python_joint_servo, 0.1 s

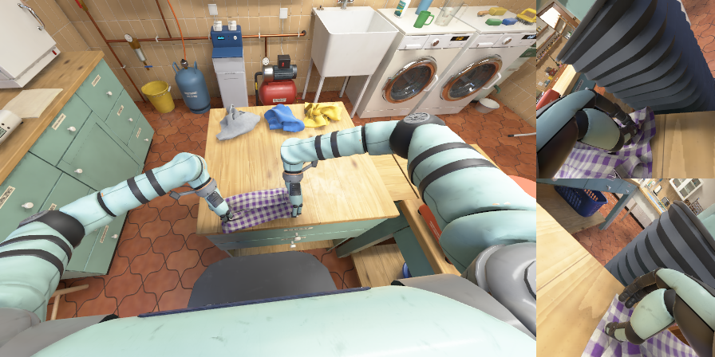R joints 74 37 -99 86 144 -90 -97, 336 -128 836, -4 0 -100, -100 6 4, 32, tips 12 17 104, 18 62 105, 3 62 105. L joints 42 44 -58 101 124 -94 -56, 316 113 854, -4 -3 -100, 73 68 -5, 0, tips 16 -42 101, 18 -49 106, 4 -35 100. Torso joints 310. Base. Head -6 54. Camera 97 -7 1425, 53 -6 -85, -10 -100 1
right.servo_j([1.295, 0.648, -1.726, 1.508, 2.508, -1.579, -1.692])
right.gripper.move(0.032)
right.move_thumb(0.012, 0.017, 0.104)
right.move_index(0.018, 0.062, 0.105)
right.move_middle(0.003, 0.062, 0.105)
left.servo_j([0.736, 0.767, -1.009, 1.768, 2.160, -1.646, -0.970])
left.gripper.move(0.000)
left.move_thumb(0.016, -0.042, 0.101)
left.move_index(0.018, -0.049, 0.106)
left.move_middle(0.004, -0.035, 0.100)
torso.move(0.310)
base.move(0.000, 0.000, 0.000)
head.move(-0.100, 0.949)

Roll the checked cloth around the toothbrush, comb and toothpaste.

right.servo_j([1.284, 0.642, -1.725, 1.495, 2.498, -1.575, -1.701])
right.gripper.move(0.033)
right.move_index(0.018, 0.063, 0.105)
left.servo_j([0.736, 0.767, -1.009, 1.767, 2.160, -1.646, -0.971])
left.move_thumb(0.018, -0.065, 0.085)
left.move_index(0.016, -0.023, 0.092)
left.move_middle(0.004, -0.036, 0.100)
